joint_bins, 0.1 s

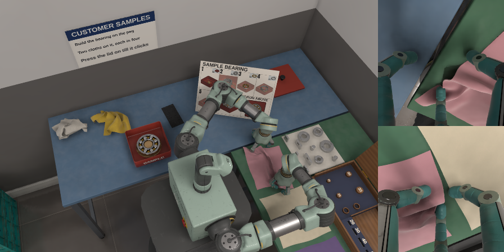R joints 97 8 -115 95 -110 85 31, 462 -10 14, 0 -10 -100, -87 -49 5, 29, tips 0 -26 144, 19 11 143, -16 9 143. L joints 83 46 -95 108 -134 106 -1, 471 251 17, 0 10 -100, 86 -51 -5, 81, tips 0 52 147, 42 -25 147, -38 -22 146. Torso joints 306. Base. Camera -200 -418 1560, 20 50 -84, 93 -37 1

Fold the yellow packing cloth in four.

128 128 128 128 128 128 128 37 128 130 128 127 128 129 129 128 129 128 128 128 128 128 128 128 171 128 128 128 128 128 128 127 128 128 128 128 128 128
